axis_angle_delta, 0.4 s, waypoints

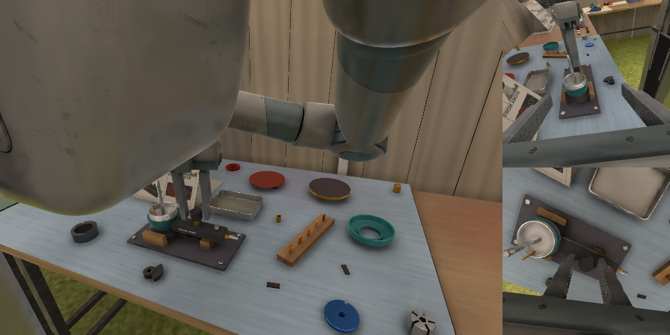R 308 88 88, 0 -1 -100, 31 -95 1, 41. L 272 307 129, 0 -91 -41, -100 0 0, 128. Base. Camera -105 -228 431, 83 36 -42, 38 -92 -2

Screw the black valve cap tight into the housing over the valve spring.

right position: 0.0 0.0 0.0; rotation: 0.00 0.02 1.00 35.4
left position: 0.0 0.0 0.0
base: 0.0 0.0 0.0
